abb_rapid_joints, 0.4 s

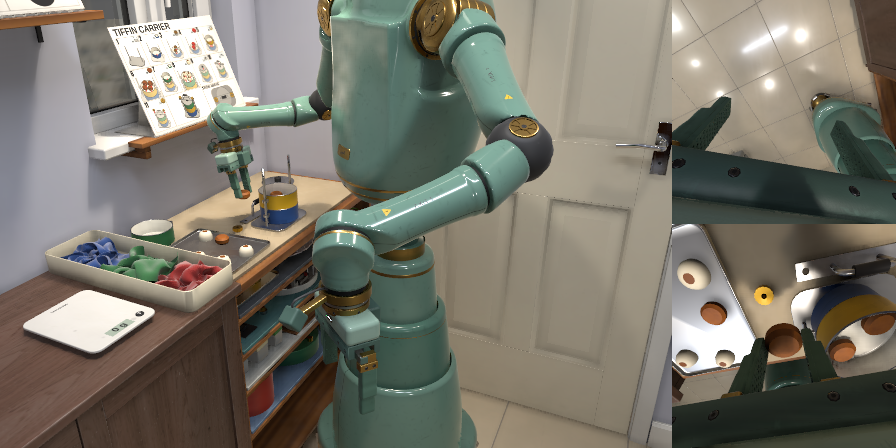R joints -9 34 10 98 86 -123 90, 272 -422 911, -12 16 -98, -77 -64 0, 38. L joints 20 62 -30 78 93 -91 30, 383 524 959, 0 0 -100, 0 -100 0, 110. Torso joints 508. Base. Camera 660 1142 1489, -36 -84 -40, -91 41 -3
T_ROB_R: MoveAbsJ [-9.2,34.0,9.6,98.0,86.1,-122.7,89.9], vmax, fine, tool0;
T_ROB_R: g_MoveTo 37.5;
T_ROB_L: MoveAbsJ [20.3,62.1,-30.3,77.9,92.6,-91.2,29.7], vmax, fine, tool0;
T_ROB_L: g_MoveTo 110.0;
Set_torso [507.9];
Set_base [0.0,0.0,0.0];

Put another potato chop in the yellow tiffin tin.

T_ROB_R: MoveAbsJ [-29.5,36.2,20.3,112.5,88.1,-124.5,61.1], vmax, fine, tool0;
T_ROB_R: g_MoveTo 34.6;
T_ROB_L: MoveAbsJ [20.3,62.2,-30.3,78.0,92.7,-91.2,29.8], vmax, fine, tool0;
